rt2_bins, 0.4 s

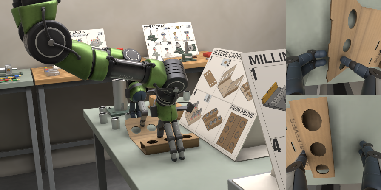R 437 -159 864, 1 1 -100, -10 -100 -1, 126, tips 0 -75 145, 12 74 147, -12 74 147. L 451 80 872, -2 -14 -99, -11 -98 14, 31, tips 0 24 130, 12 -23 131, -12 -23 131. Base. Camera -78 -1244 1284, 37 90 -21, 92 -39 -6

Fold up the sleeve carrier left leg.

0 128 128 128 128 128 128 19 128 128 128 128 128 128 128 129 128 128 128 112 160 124 128 193 128 128 128 128 128 128 128 128 128 128 128 128
